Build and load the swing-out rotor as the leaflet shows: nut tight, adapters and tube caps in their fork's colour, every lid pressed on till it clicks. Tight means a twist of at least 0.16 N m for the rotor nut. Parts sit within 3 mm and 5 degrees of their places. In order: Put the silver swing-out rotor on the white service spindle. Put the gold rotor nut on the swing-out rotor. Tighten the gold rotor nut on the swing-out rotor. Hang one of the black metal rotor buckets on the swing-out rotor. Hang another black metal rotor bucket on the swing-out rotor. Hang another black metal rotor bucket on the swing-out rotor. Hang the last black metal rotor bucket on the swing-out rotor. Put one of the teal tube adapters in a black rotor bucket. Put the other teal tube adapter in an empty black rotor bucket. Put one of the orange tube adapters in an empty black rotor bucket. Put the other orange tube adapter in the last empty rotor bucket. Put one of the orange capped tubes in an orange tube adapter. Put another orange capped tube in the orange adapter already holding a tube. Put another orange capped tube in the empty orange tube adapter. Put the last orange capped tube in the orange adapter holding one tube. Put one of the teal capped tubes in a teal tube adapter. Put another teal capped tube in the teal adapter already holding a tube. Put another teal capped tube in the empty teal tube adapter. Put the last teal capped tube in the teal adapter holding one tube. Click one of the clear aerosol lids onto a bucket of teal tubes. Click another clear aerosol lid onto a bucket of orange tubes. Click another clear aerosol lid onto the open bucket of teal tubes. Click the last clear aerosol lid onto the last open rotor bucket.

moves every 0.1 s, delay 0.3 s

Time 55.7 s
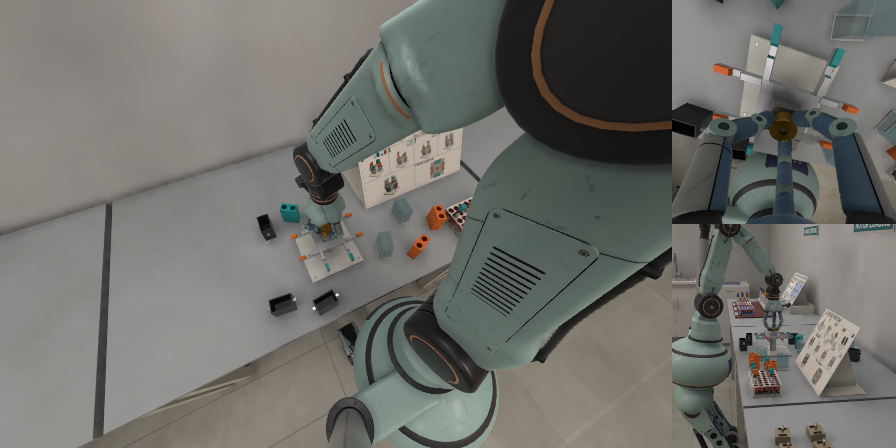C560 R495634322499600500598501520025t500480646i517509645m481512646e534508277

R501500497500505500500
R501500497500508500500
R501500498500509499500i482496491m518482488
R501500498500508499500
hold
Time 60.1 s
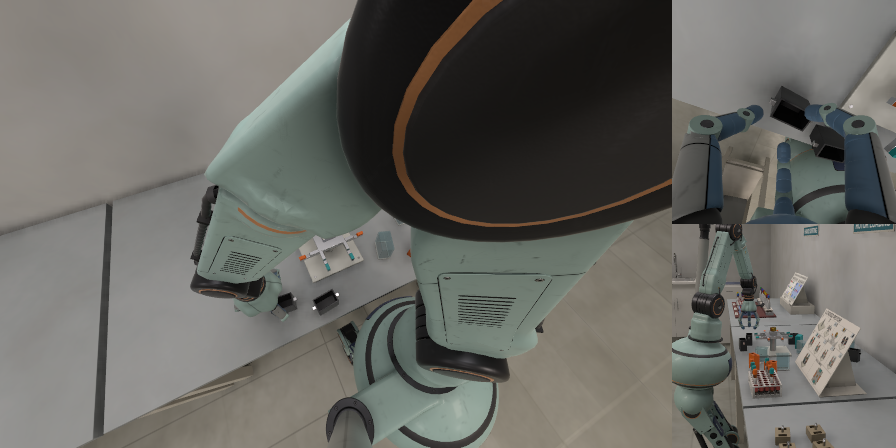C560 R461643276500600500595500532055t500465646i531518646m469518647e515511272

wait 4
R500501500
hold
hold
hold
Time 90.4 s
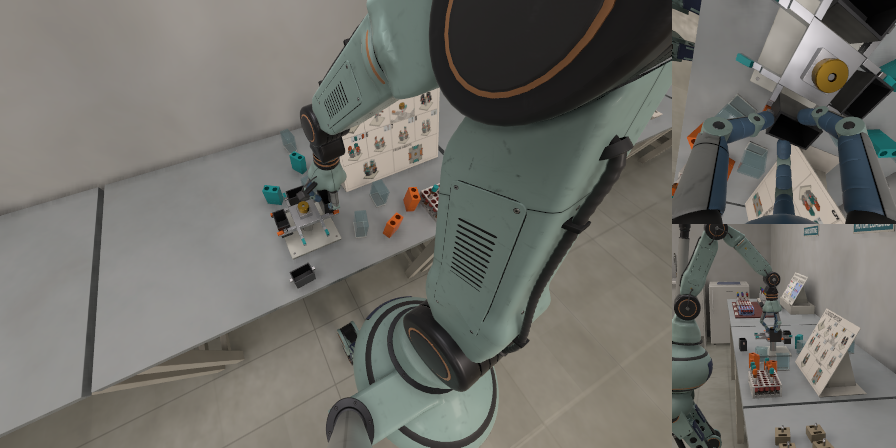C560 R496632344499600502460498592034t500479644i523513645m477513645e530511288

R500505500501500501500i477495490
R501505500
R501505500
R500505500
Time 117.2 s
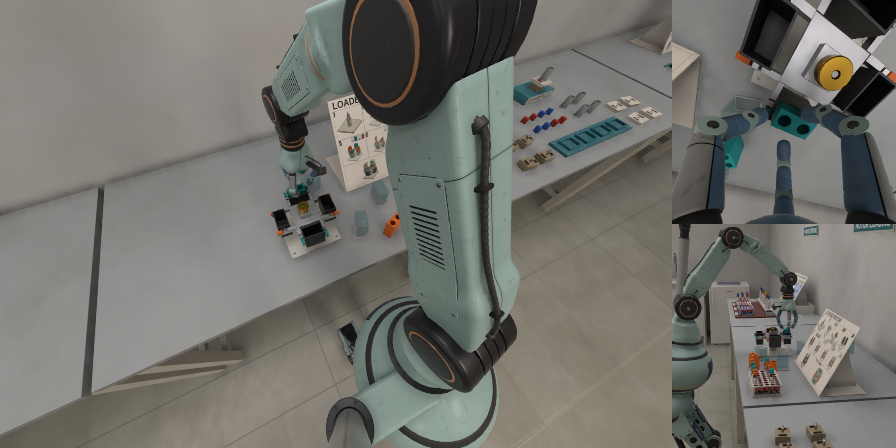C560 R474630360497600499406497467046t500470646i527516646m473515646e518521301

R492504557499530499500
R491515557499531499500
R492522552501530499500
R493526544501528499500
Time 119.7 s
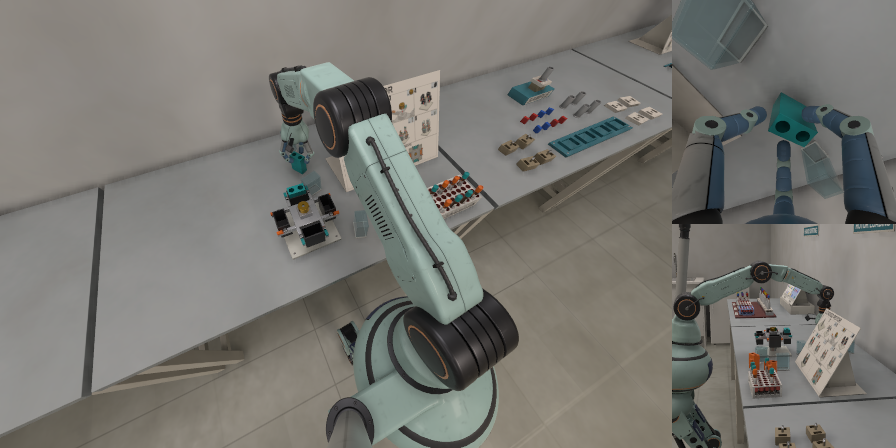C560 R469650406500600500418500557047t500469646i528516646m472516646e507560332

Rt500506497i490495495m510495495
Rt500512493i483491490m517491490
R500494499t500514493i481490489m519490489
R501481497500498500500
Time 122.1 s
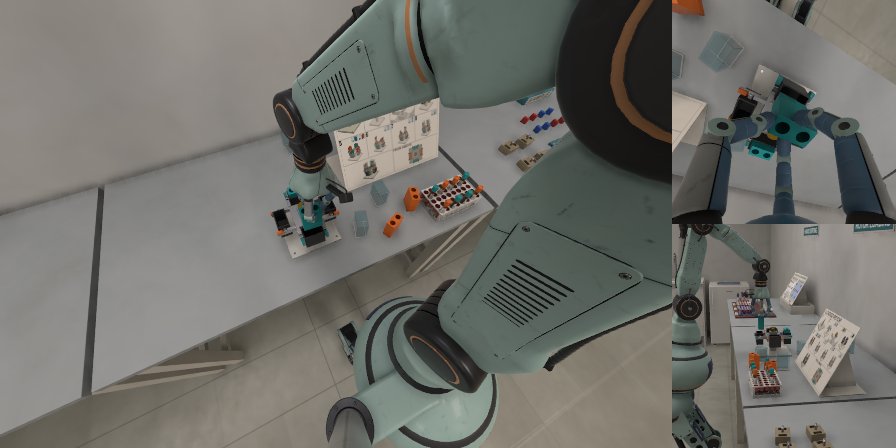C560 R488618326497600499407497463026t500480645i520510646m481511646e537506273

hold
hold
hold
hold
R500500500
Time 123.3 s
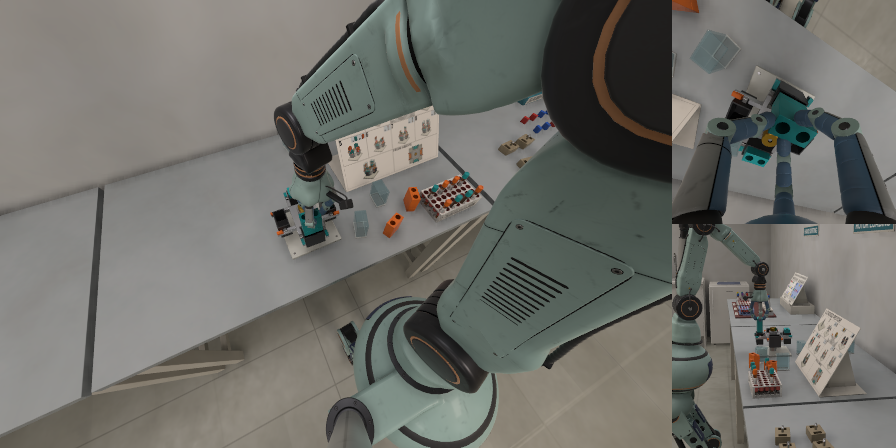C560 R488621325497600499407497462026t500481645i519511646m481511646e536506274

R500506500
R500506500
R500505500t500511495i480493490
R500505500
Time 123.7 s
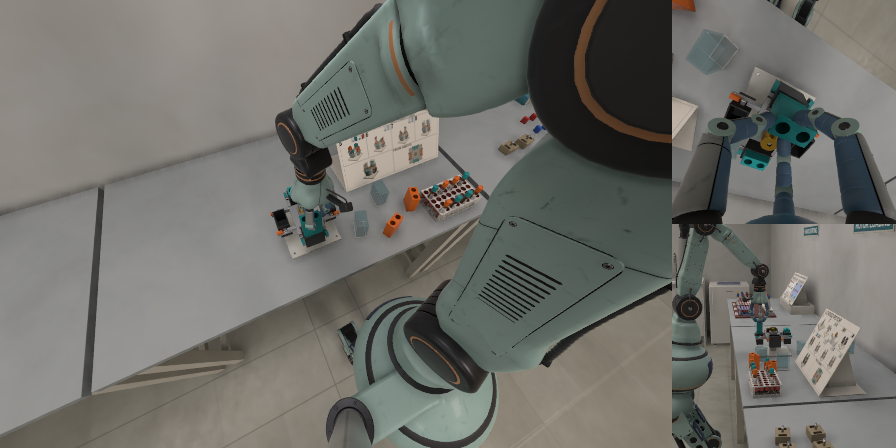C560 R488623325497600499407497462026t500481645i519511646m481511646e535507275

R500505500
R500505500
R500505500
R500506500
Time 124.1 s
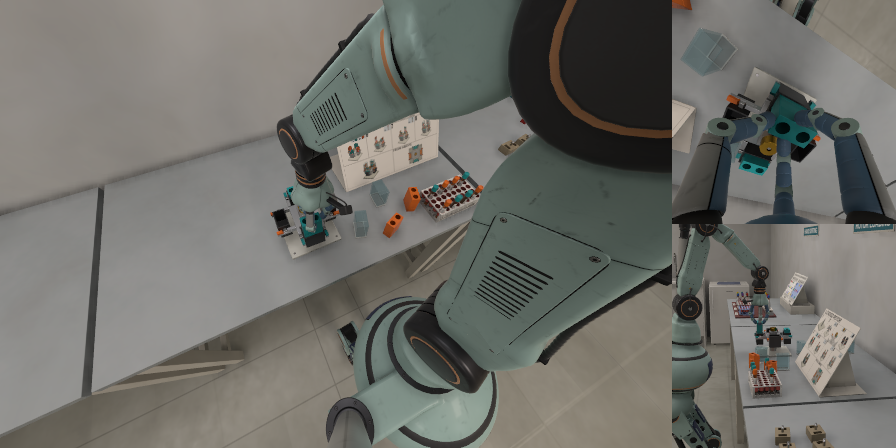C560 R488626325497600499407497462026t500481645i519511646m481511646e534507276

R500506500
R500505500
R500505500
R500506500m520493490
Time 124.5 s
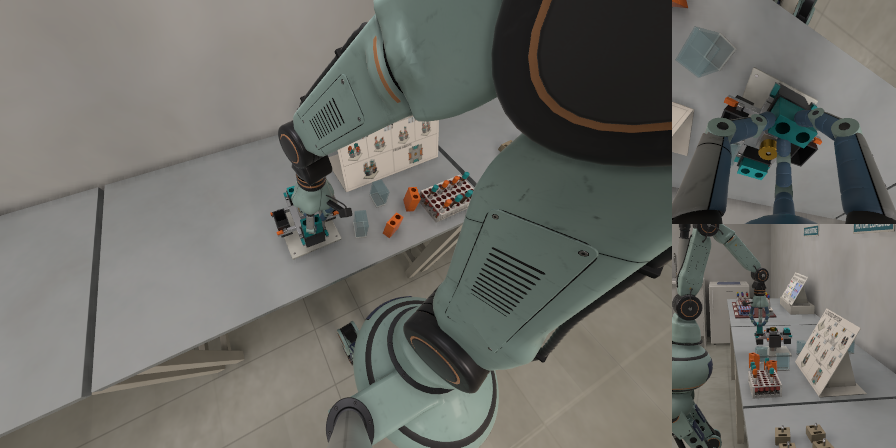C560 R488628325497600499407497462026t500481645i519511646m481511646e533508278

R500506500
R500505500
R500505499
R500505499
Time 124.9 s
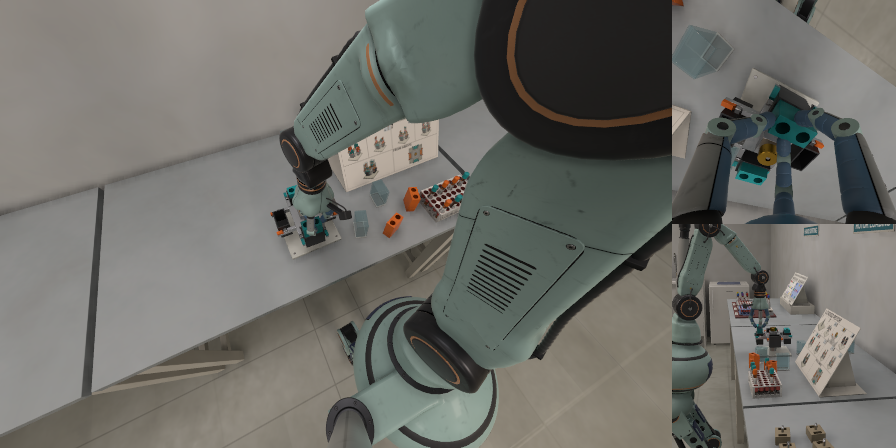C560 R488631325497600499408497462026t500481645i519511646m481511646e532508279

R500505500
R500505501
R500506500
R500506499
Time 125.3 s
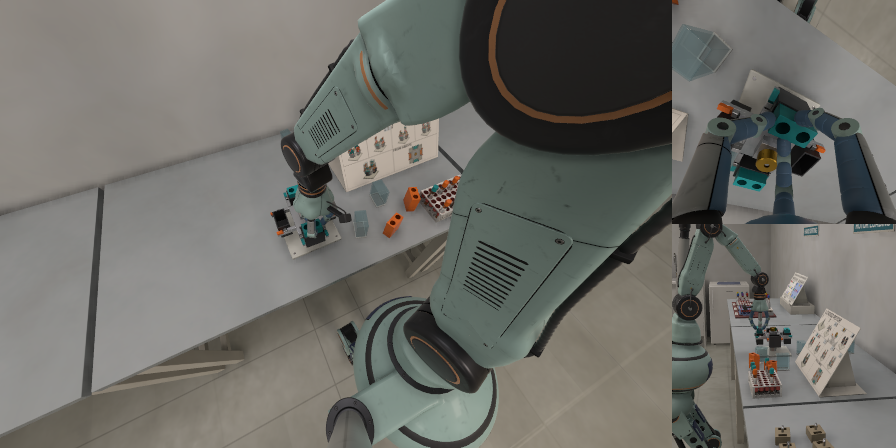C560 R488633325497600499408497462026t500481645i519511646m481511646e531509280

R500505500
R500503500
hold
hold
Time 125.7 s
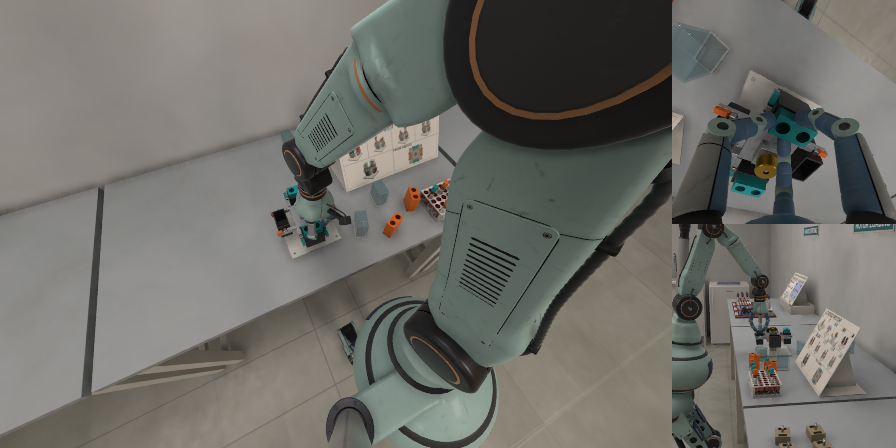C560 R488636325497600499407497462026t500481645i519511646m481511646e530509282

Rt500507498i486495494m514495494
R500500500t500502500i497499499m503499499
R500499500t500498500i501501500m499501500
R500499500t500496500i503502500m497502500
R500497500t500493500i505503500m495503500
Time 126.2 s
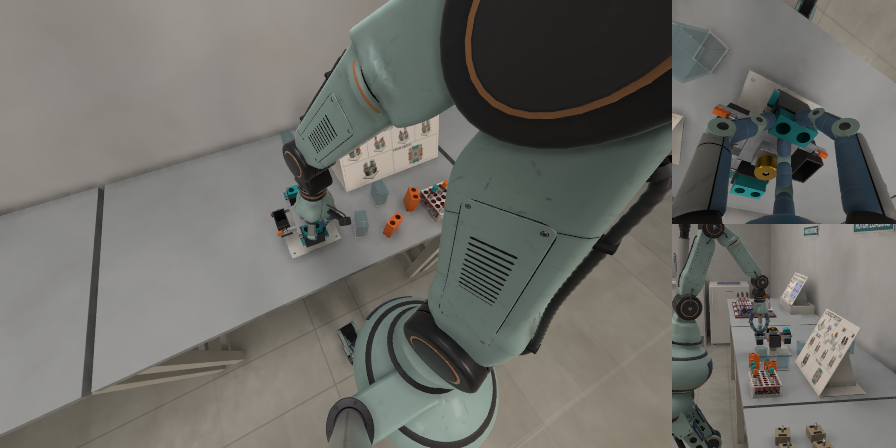C560 R488636325497600499407497462028t500481645i520512646m480512646e530509282

R500494500t500491500i507504500m494504500
R501487500500502500500t500493501i504502501m495503501
R502480501500506499500
R507475502500517499500t500498501
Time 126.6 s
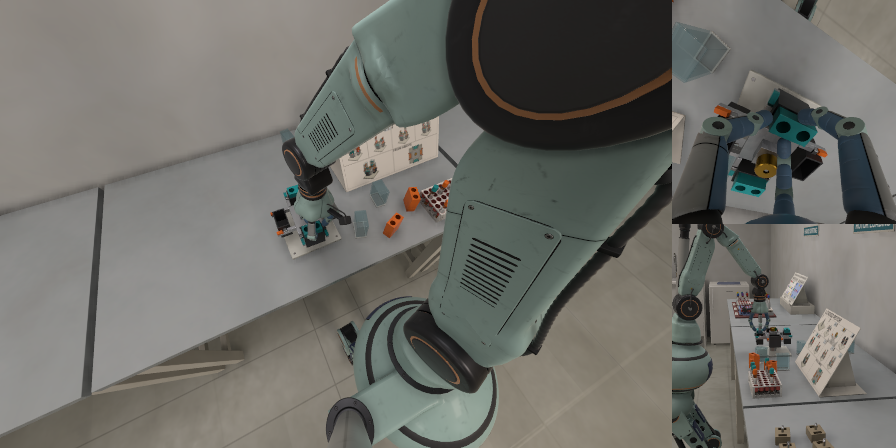C560 R488634325497600499407497462040t500473645i525515646m475514646e531509281

R512475502499528499500
R516476503499535499500
R519478504499538499500
R524483504499539499500
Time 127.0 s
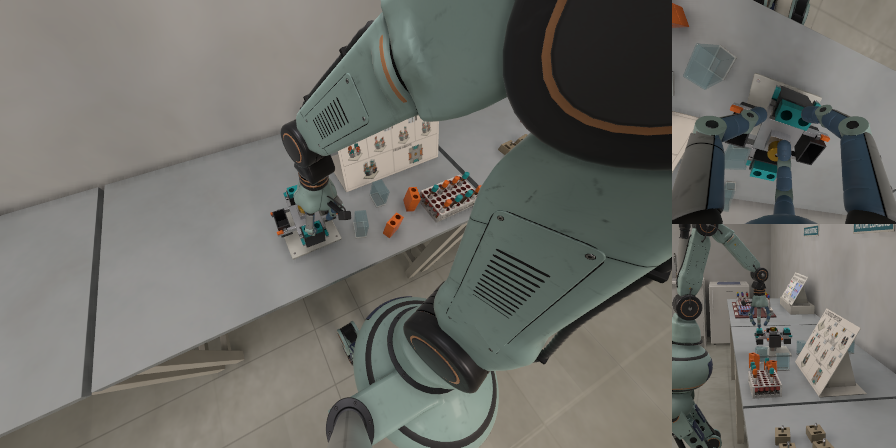C560 R491624326497600499401497486046t500469646i527516647m473516647e536507275

R530489505499539499500
R536496507499539499500
R540502508500539499500
R542506508500539498500
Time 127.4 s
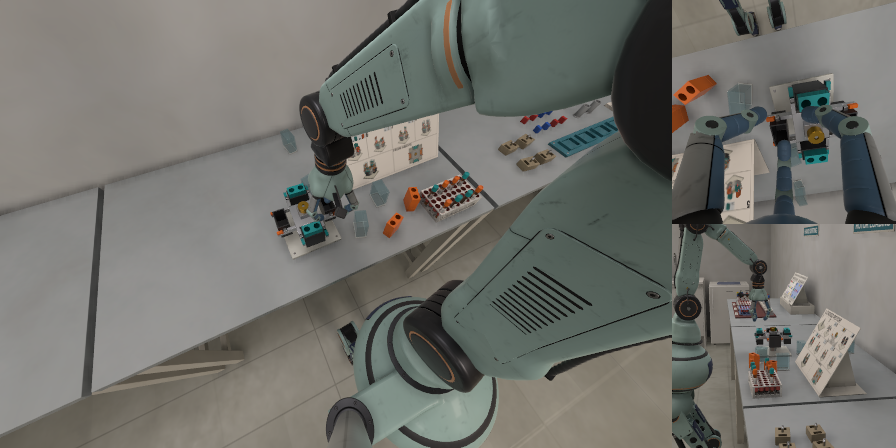C560 R502617327498600499410498544046t500469646i527516647m473516647e542505268

R544510508499539498500
R543513508499538499500
R541515508500539498500
R536518506500539498500
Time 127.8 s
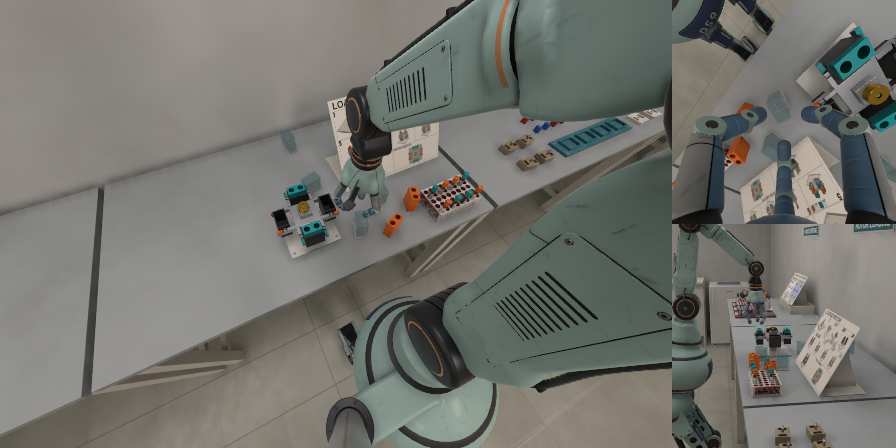C560 R517618330498600499444499583046t500469646i527516647m473516647e544505265

R531521506500539498500
R525525505500539498500
R519527504500537498500
R515526503500534499500
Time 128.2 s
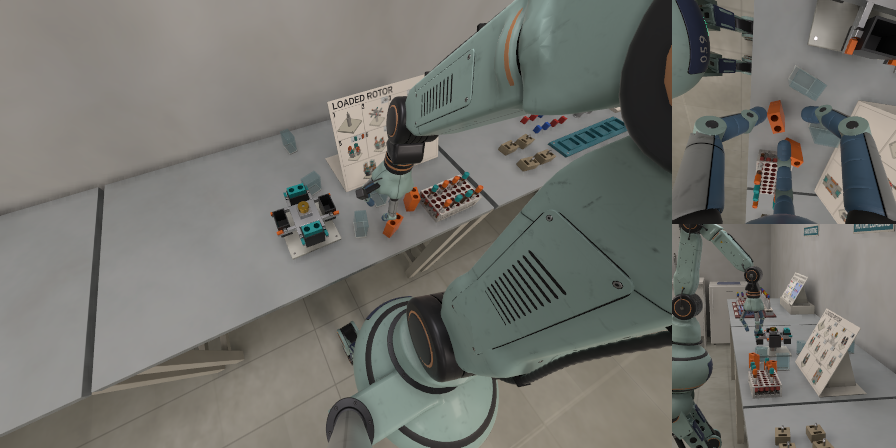C560 R535625333498600499501501600046t500469646i527516647m473516647e543505268

R511523502500529499500
R508518501500522499500
R505512500501514499500
R502506500501507500500
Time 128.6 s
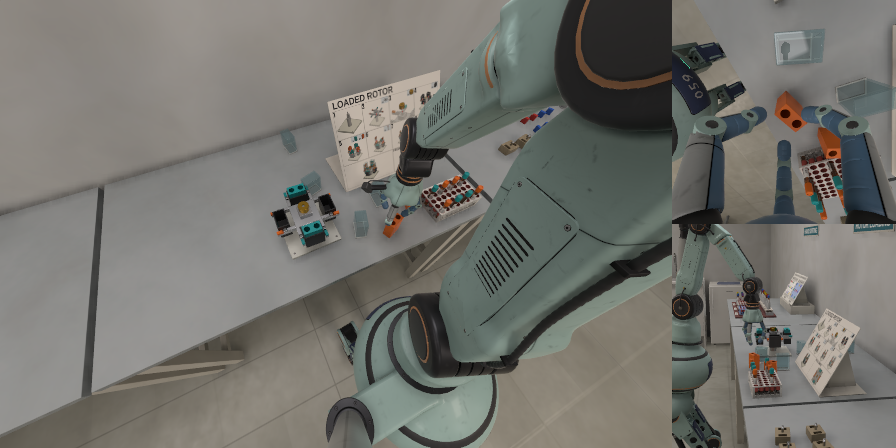C560 R543638335499600499557501582046t500469646i527516647m473516647e542507280

hold
hold
hold
hold
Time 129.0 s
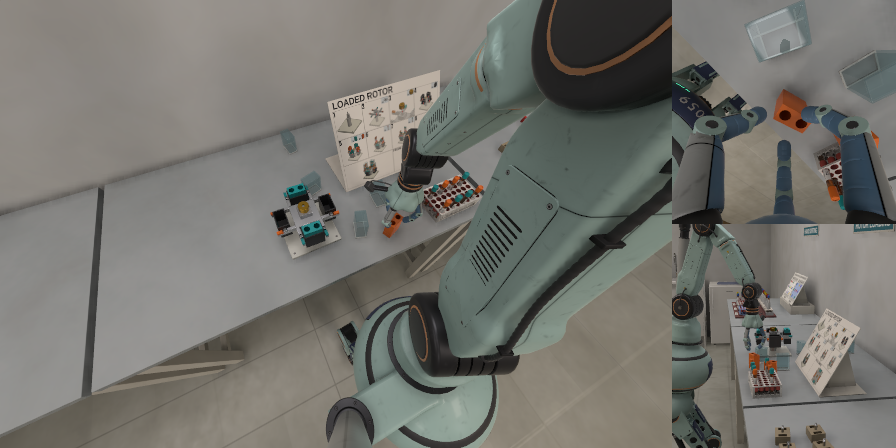C560 R544641335499600500567501574046t500469646i527516647m473516647e543508283

R502506501500500499500
R504512502
R503516501
R501517500
R500512500
R500507500
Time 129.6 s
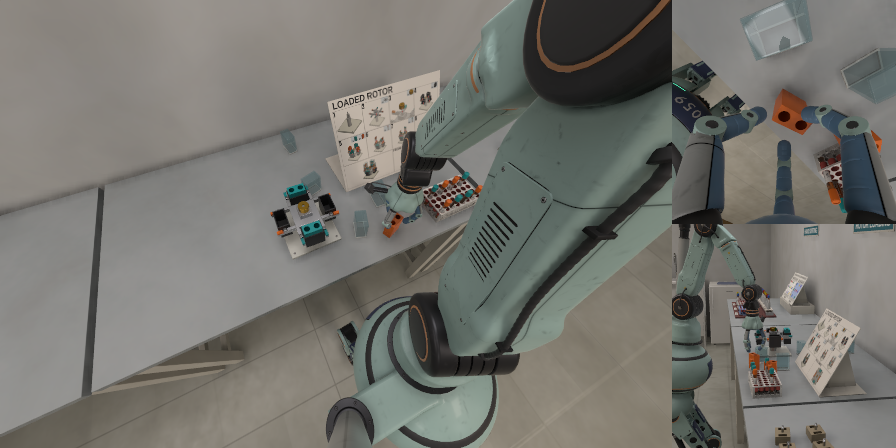C560 R546644335500600500567500574046t500469646i527516647m473516647e543510288

R500503500
hold
hold
Rt500511500i489494500m510494500
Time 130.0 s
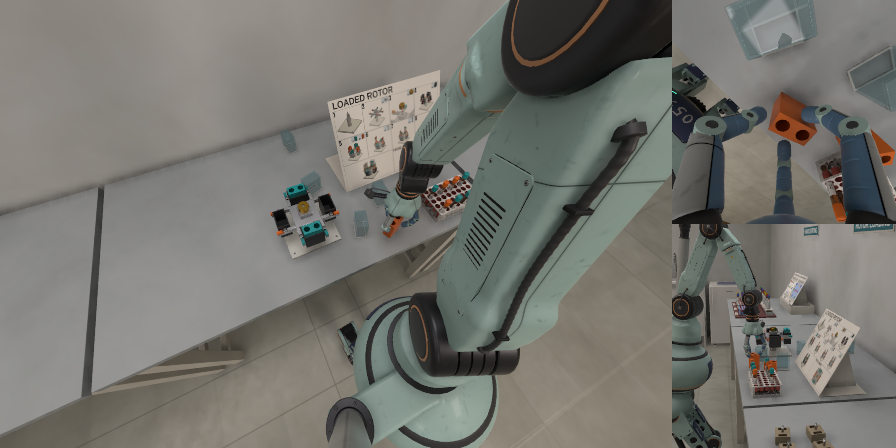C560 R546649335500600500567500574046t500469646i527516647m473516647e543511291

Rt500512500
Rt500508500i493496500
Rt500503498i494497497m506497497
Rt500508496i486493493m513493493
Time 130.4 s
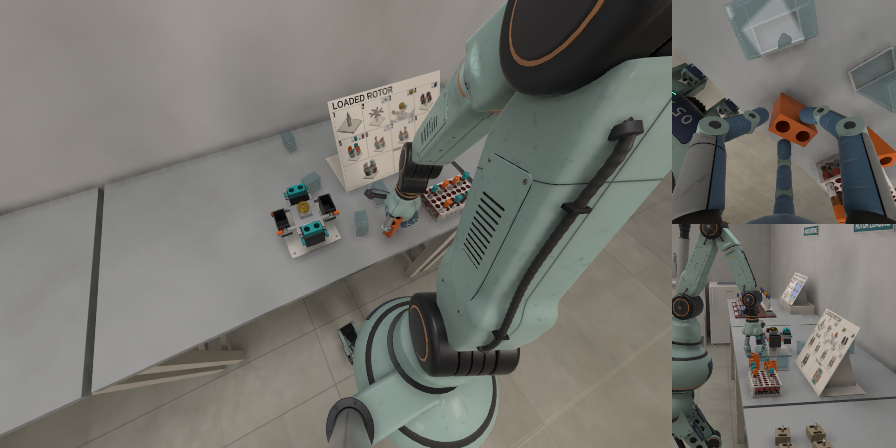C560 R546649335500600500567500574031t500477647i521512647m479512647e543511292

Rt500514493i479489488m520489489
R499494500500499500500m520489489
R497483501500496500500
R492471502500490499500m520490489
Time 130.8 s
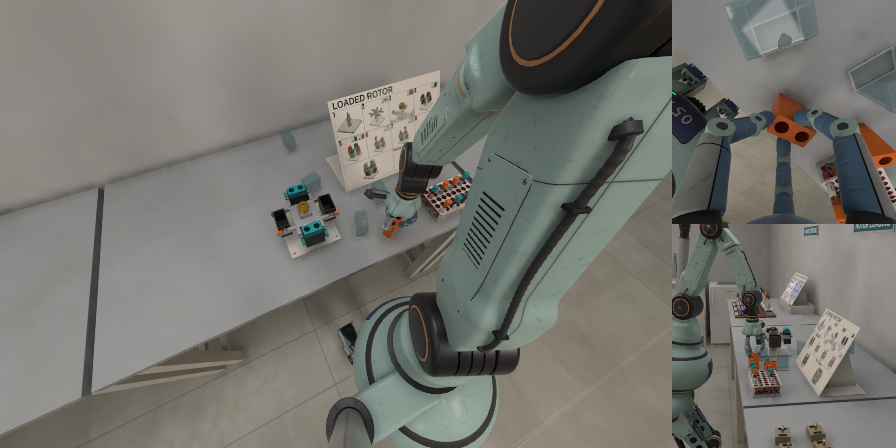C560 R546649335500600500567500574028t500479646i519510647m480511646e543511292

R485461503499482499500
R476456504499476499500m520491490
R466458506499473500500
R458463508500472501500
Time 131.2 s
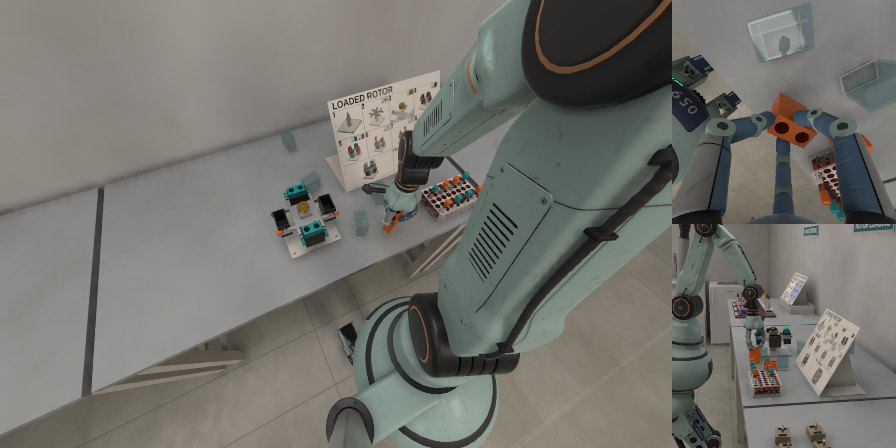C560 R542637336501600500555500584026t500480645i519510646m480510646e542508281

R452469509500473501500
R447474509501473501500
R444479510501472501500
R447488509501472501500
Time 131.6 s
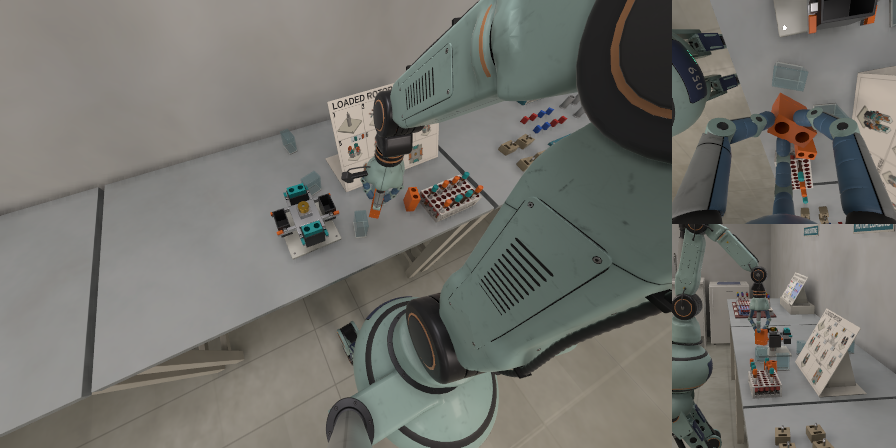C560 R525621340502600500517499599026t500480645i519510646m480510646e541506272

R455499507500474502500
R465508505500478502500
R477512503500485502500
R487510502500491502500
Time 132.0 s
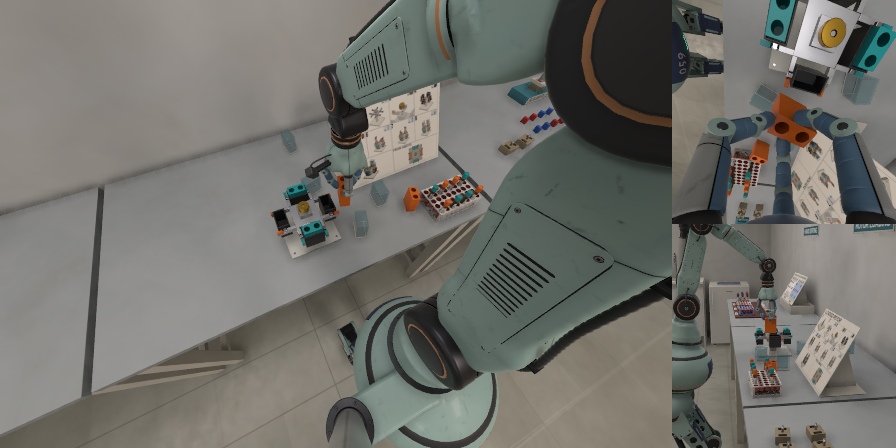C560 R505615343501600503481498598026t500480645i519510646m480510646e539506275

R495505501
hold
hold
hold
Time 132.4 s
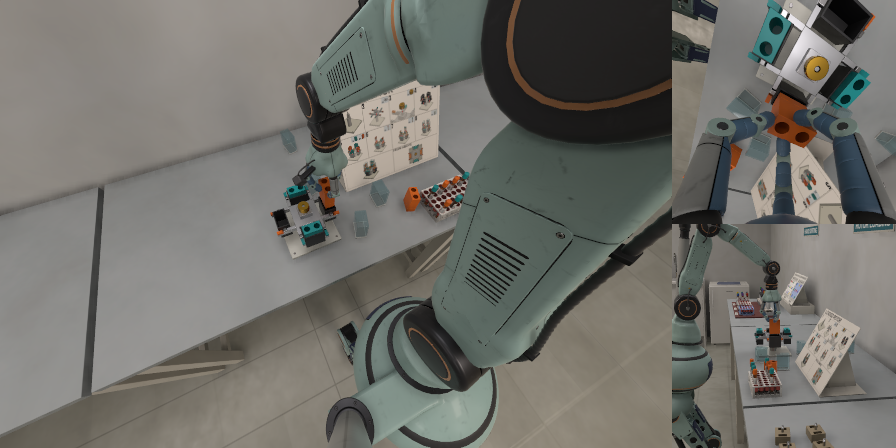C560 R496619344499600502462497592026t500480645i519510646m480510646e534508281

hold
Ri480491489m520492490
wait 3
R501500500
R501501501
R500502501500501500500
R500503500
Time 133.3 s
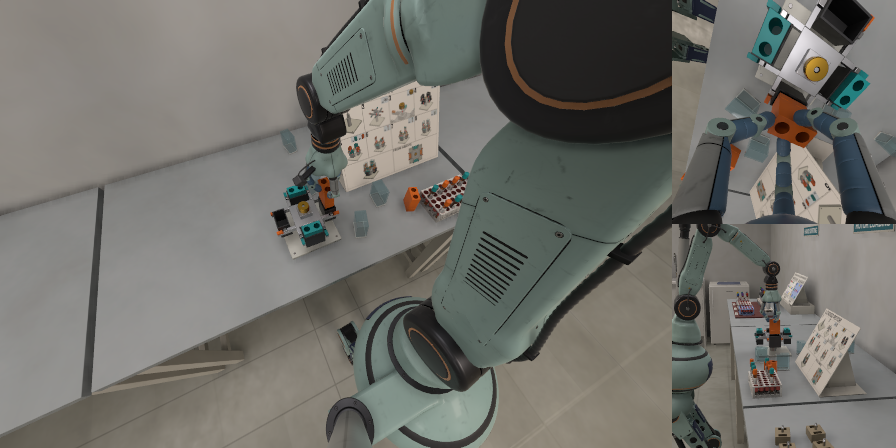C560 R496619344499600502462497592026t500480645i519510646m481511646e534508281

R500504500
R500505500
R500505500i479492489m520492490
R500505500
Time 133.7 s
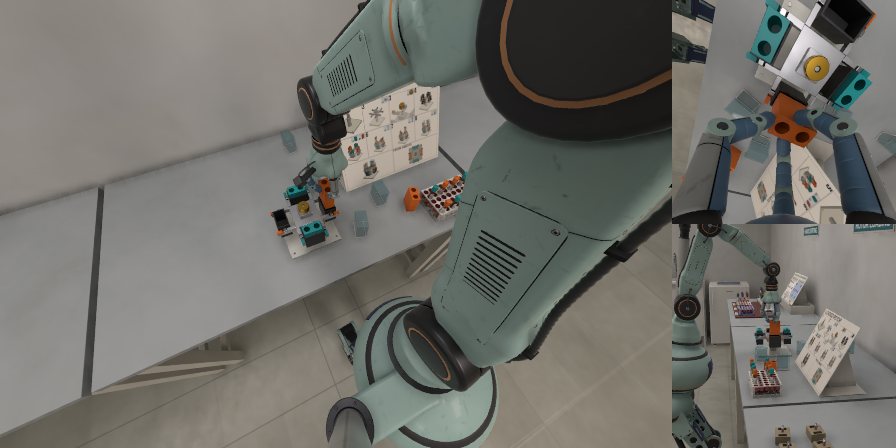C560 R496621345499600502463497593026t500480645i519510646m481511646e534509282

R500506499
R500506499
R500505500
R500505500
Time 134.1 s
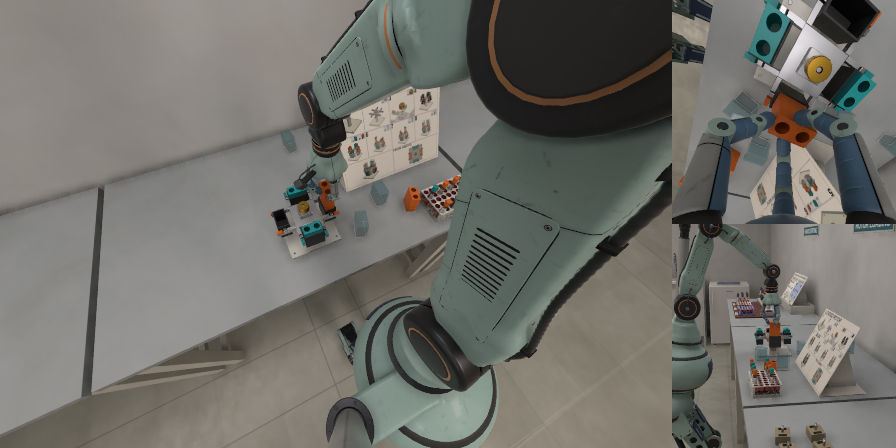C560 R496623344499600502463497593026t500480645i519511646m480511646e533509283

R500505500
R500505500
R500505500
R500505500
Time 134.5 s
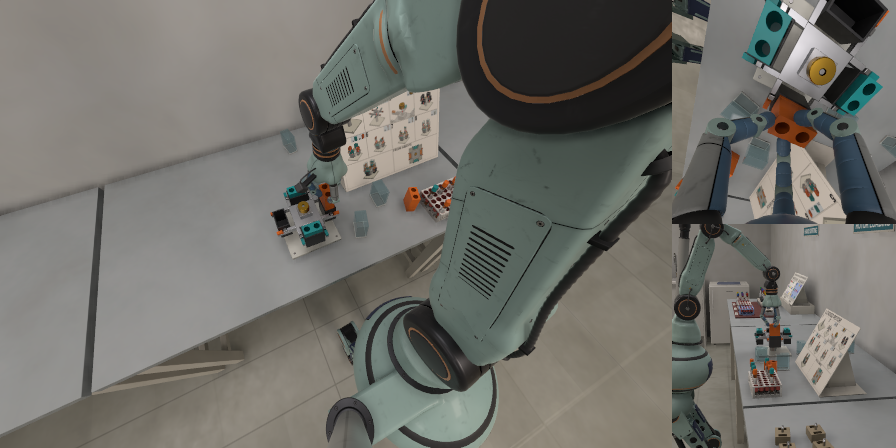C560 R496626344499600502462497593026t500480645i519511646m480511646e532510284

R500506500
R500506500500500499500
R500506500
R500505500t500511495m521493490
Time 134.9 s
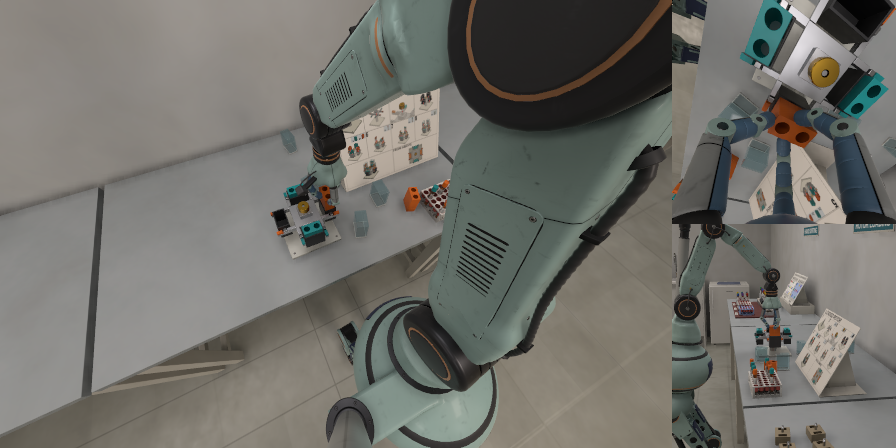C560 R496628344499600502462497593026t500480645i519511646m480511646e532510285

R500505500
R500505500
R500505500
R500506500
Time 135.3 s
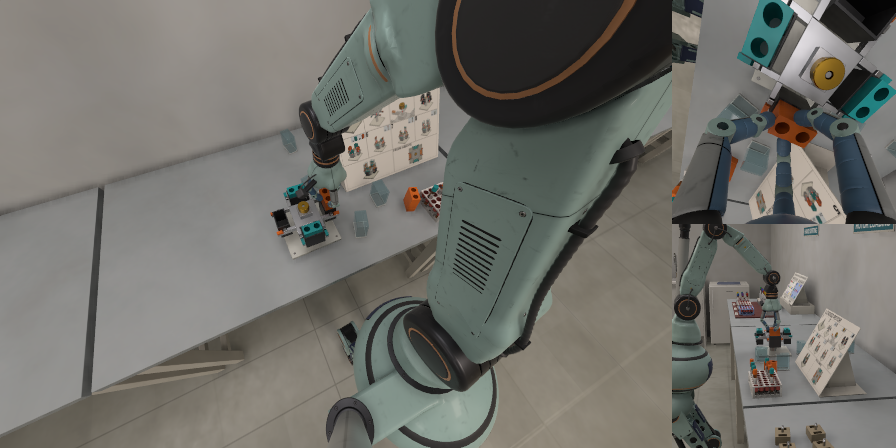C560 R496630344500600502462498593026t500480645i519510646m481511646e531511286

R500506500
R500505500
R500505500
R500505500
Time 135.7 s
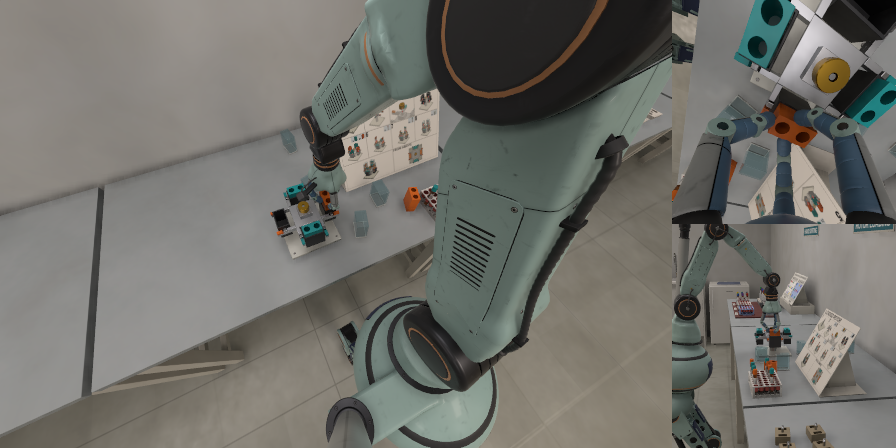C560 R496633344500600502462498593026t500480645i519511646m481511646e530512288

R500505500
R500505500
R500503500i478492489
hold
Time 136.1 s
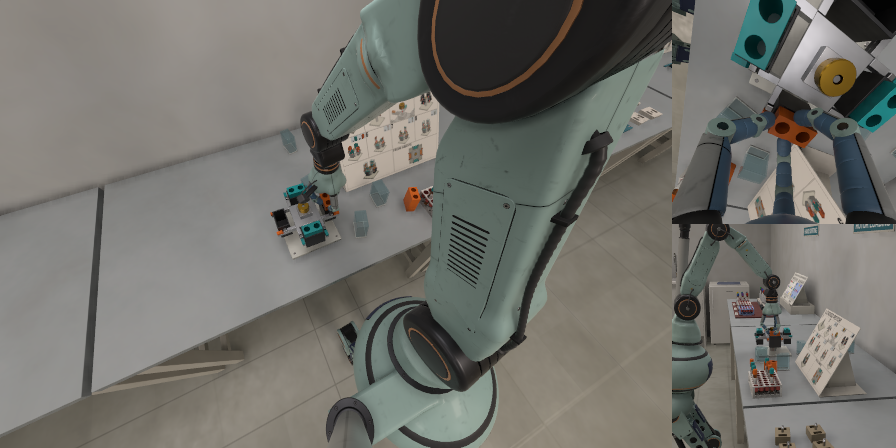C560 R496636344499600502462498593026t500480645i519511646m481511646e529512290

hold
R500501500t500508497i484495493m515495494
R500500500t500502499i495498498m505498498
R500499500t500499500i501500500m499501500
R500498500t500497500i503501500m497501500
R500497500t500495500i505503500m496502500
R500494500t500490501i507505500m493504500
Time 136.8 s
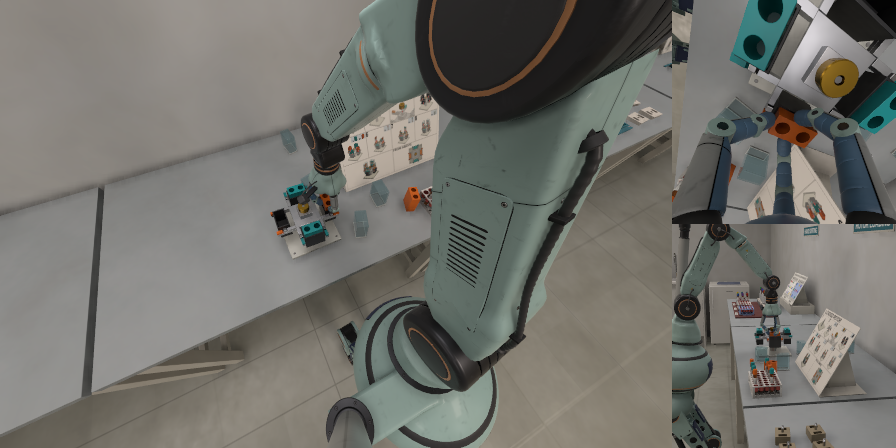C560 R496636345499600502462498593028t500480645i520511646m480512646e529512290

R501485500t500492501i505504500m495503500
R505477501
R520474505499503499500
R537477509498505498500t500499500
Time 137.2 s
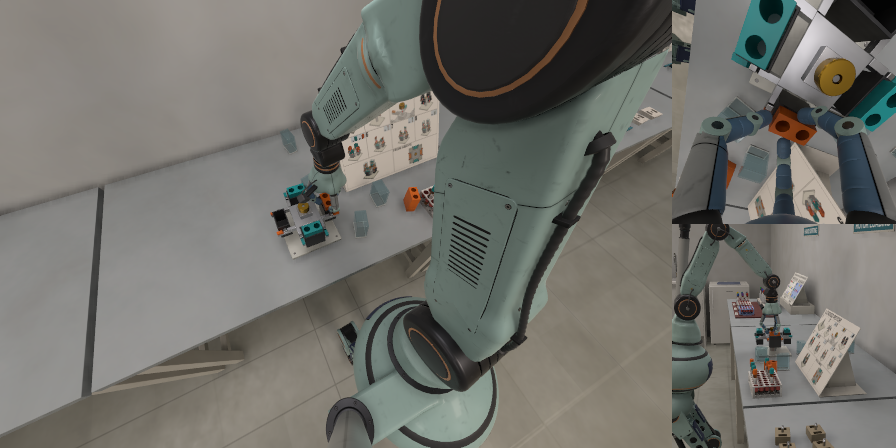C560 R496634344499600502462498593039t500474645i525514647m476514646e529512289

R550484512498507498500
R557492514498508498500
R559499515498508497500
R560505515498508496500
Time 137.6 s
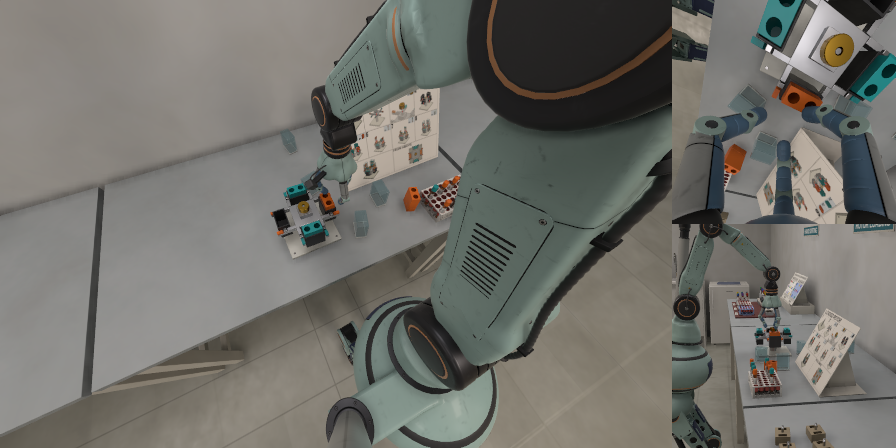C560 R508623347501600501467500595047t500469646i527516647m473516646e536508282

R558510514498508497500
R559514514499508497500
R558520514499507496500
R555524513499507496500
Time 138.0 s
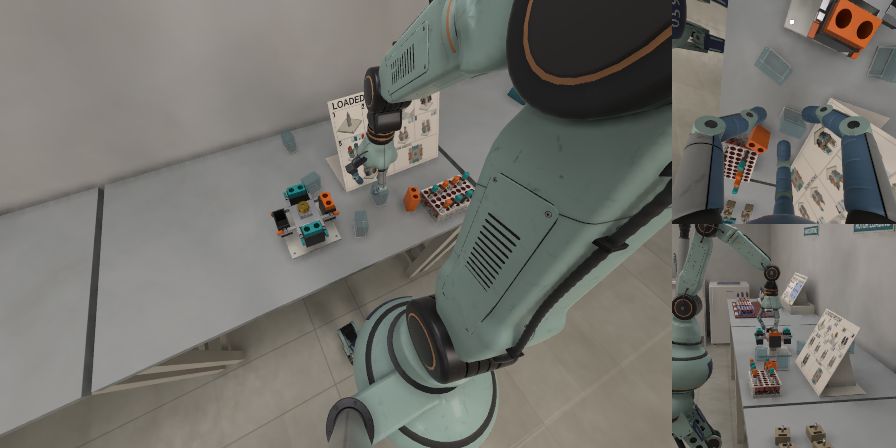C560 R533623353503600497479503598047t500469646i527516647m472516646e541509286

R546526511499506497500
R538526510499505497500
R525524506
R513519503501502498500
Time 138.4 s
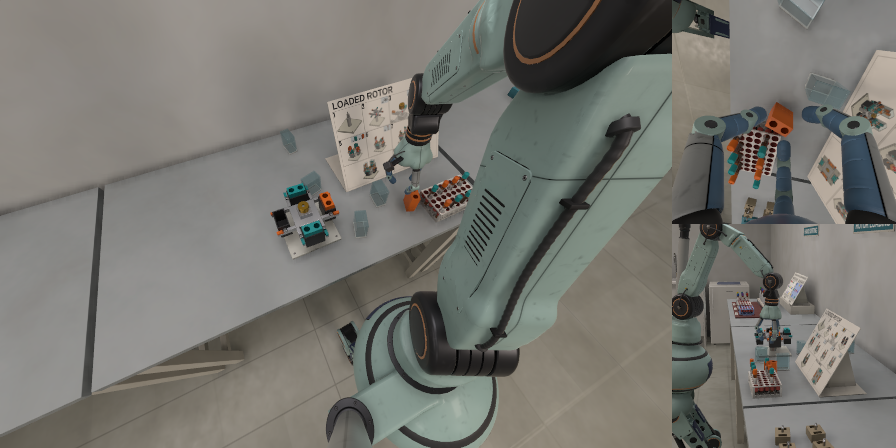C560 R558632358506600494490506599047t500469646i527516647m472516646e546514297

R504511501501501499500
hold
hold
R500500500
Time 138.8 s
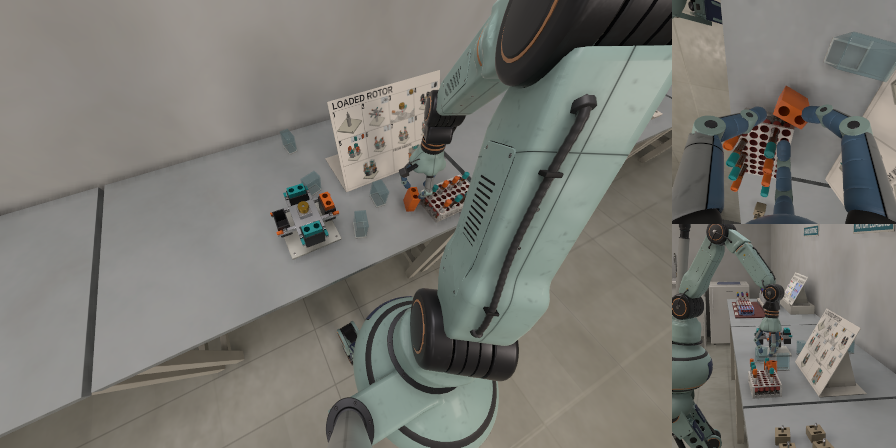C560 R567641360508599494495507600047t500469646i527516647m472516646e549517304

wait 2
R500506499
R501512498500499500500
R501516498
R500516500
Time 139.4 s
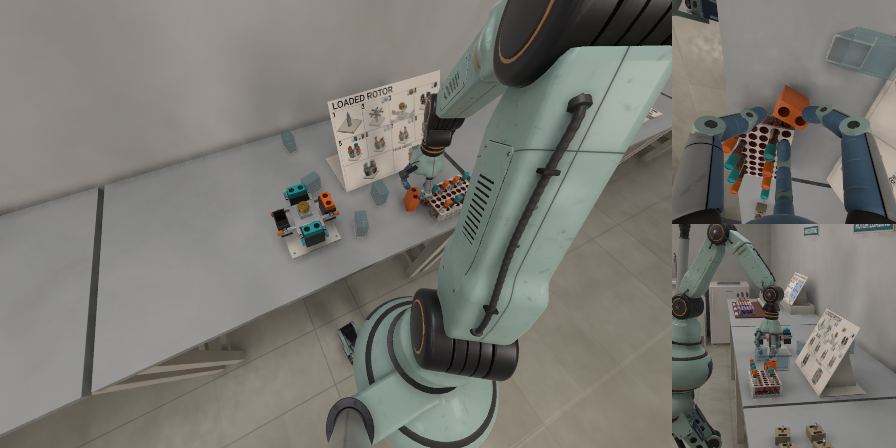C560 R567641361508599494494507600047t500469646i527516647m472516646e549517304

R499513500
R500508500
hold
R500501500
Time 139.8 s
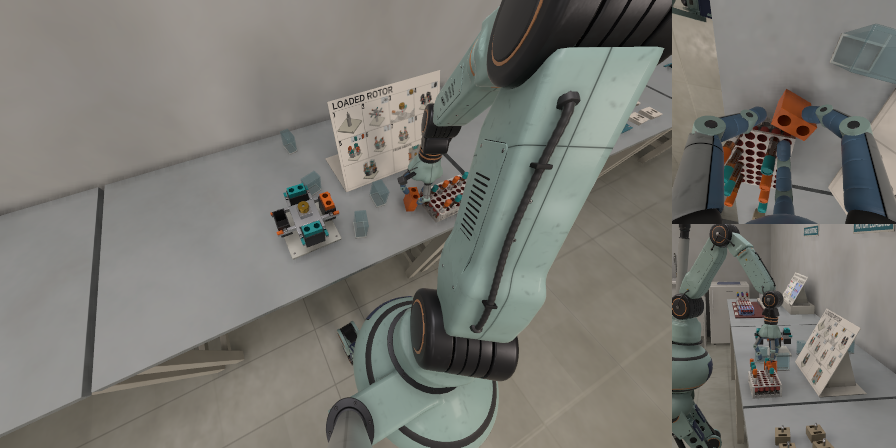C560 R567648360508599494494507600047t500469646i527516647m472516646e550520308

hold
hold
Rt500505500i495497500m505498500
Rt500511500i490494500m510495500
Rt500511500i490494500m510494500
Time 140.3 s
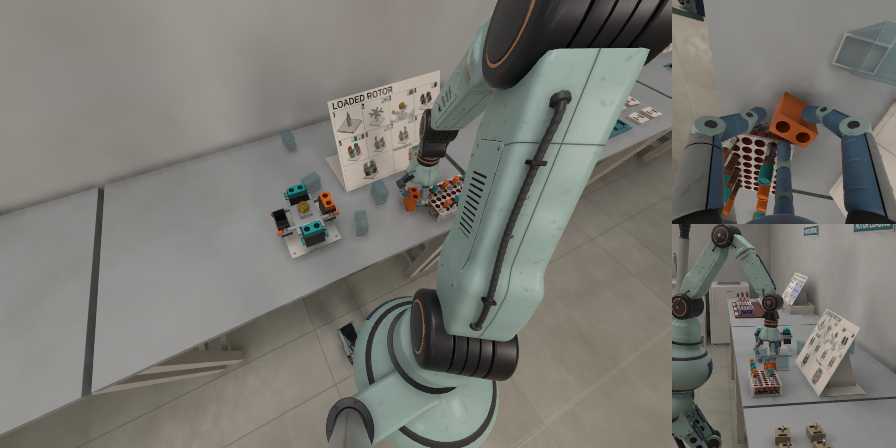C560 R567649360508599494494507600047t500469646i527516647m472516646e550520309

Rt500501500i497498499m502499499
Rt500503498i492496496m507496496
Rt500509495i485492492m515492492
R500498500t500514494i480489490m520489490
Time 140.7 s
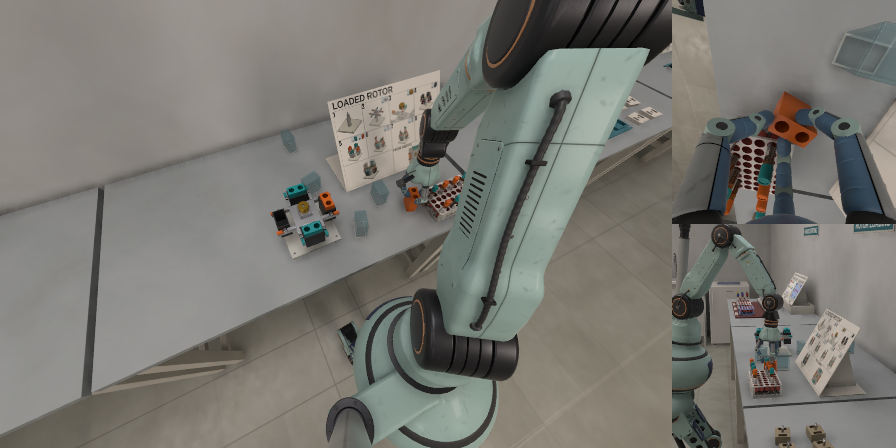C560 R567649360508599494494507600031t500478646i521512647m479512647e550520309

R499487499i481490490
R496475498500500499500i481491490m518491491
R487464495499499499500t500511495
R476457491498498499500
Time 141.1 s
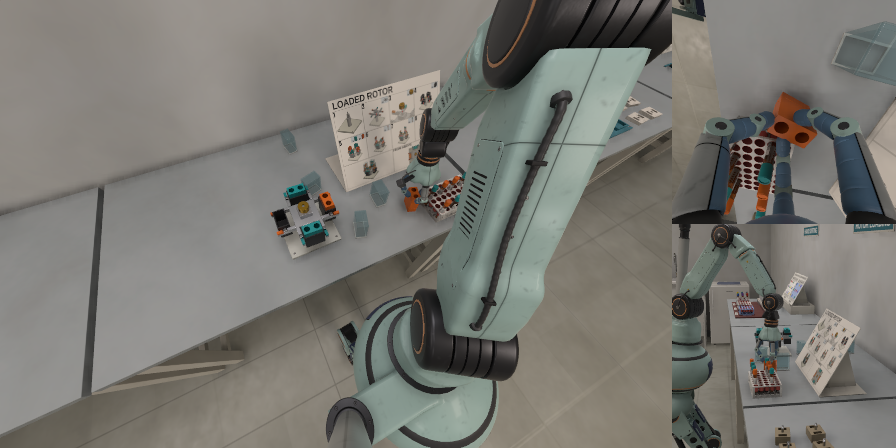C560 R567647360508599494494507600027t500480645i519510646m480510645e549519307

R465457486497497499500
R456460483497497499500
R450465482498496499500
R448471482498496499500
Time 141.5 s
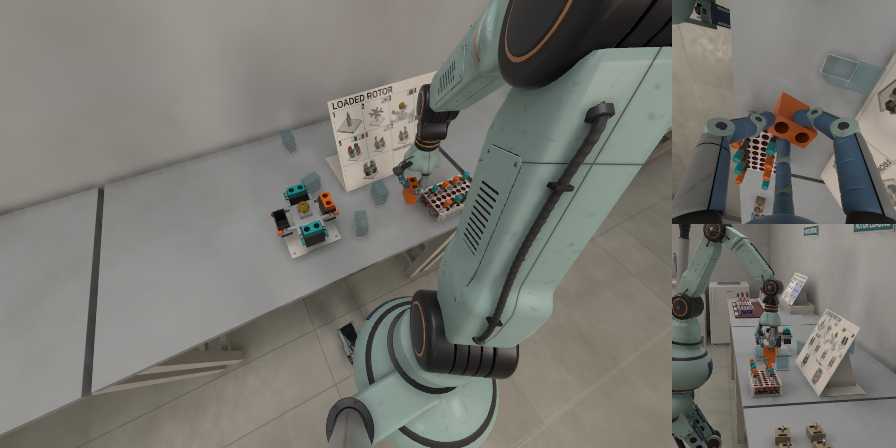C560 R557630356510599492491509599027t500480645i519510646m480510645e544512294

R445476482499495500500
R442479483501495501500
R441483483502495501500
R439486484503494501500
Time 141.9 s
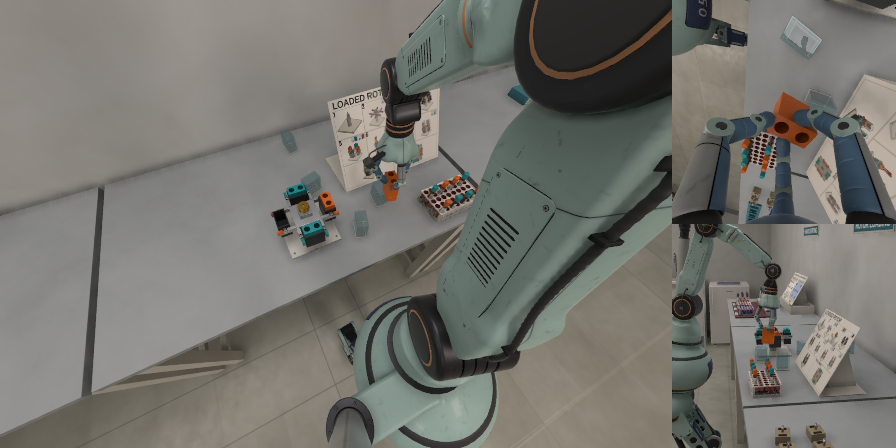C560 R535616349513599492485510598026t500480645i519510646m480510645e540508281

R440490485503494501500
R438492484503494501500
R439495484502494502500i481492490m519492491
R439497485500494502500
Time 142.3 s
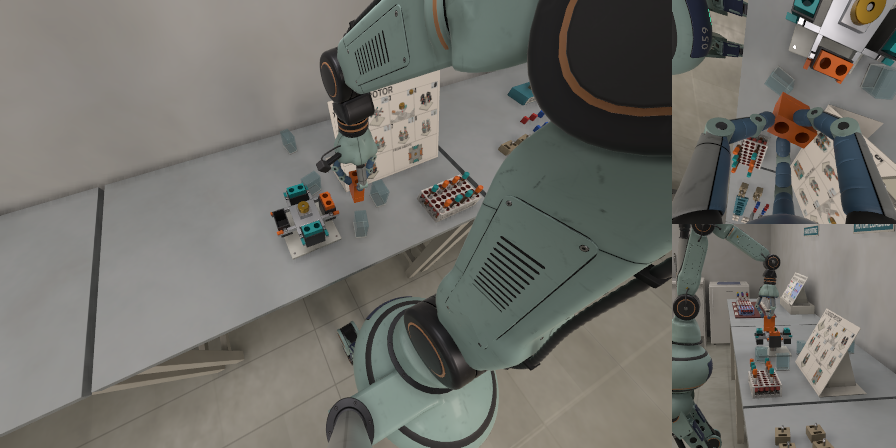C560 R512610343514599497477506597026t500480645i519510646m480510645e538507277

R438501484498494502500
R439506484497494503500
R448514487497495503500
R458520489497496502500
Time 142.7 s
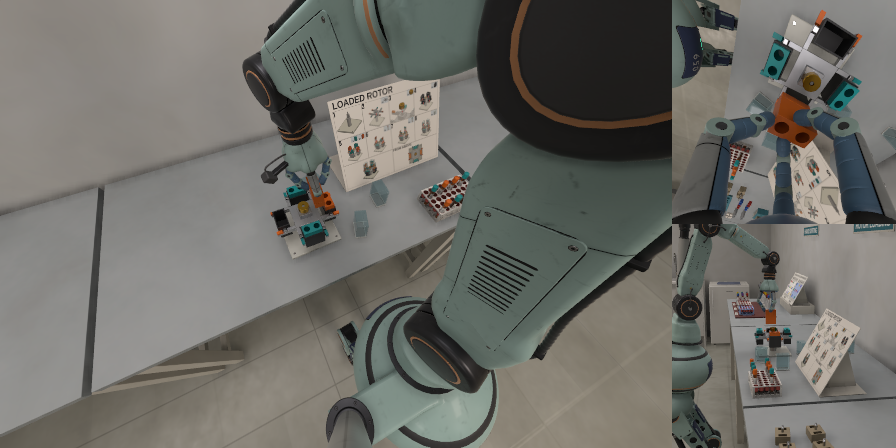C560 R481608335513599500467504594027t500480645i519510646m481510645e529509280

R473522493
R488520497
R496512499
hold
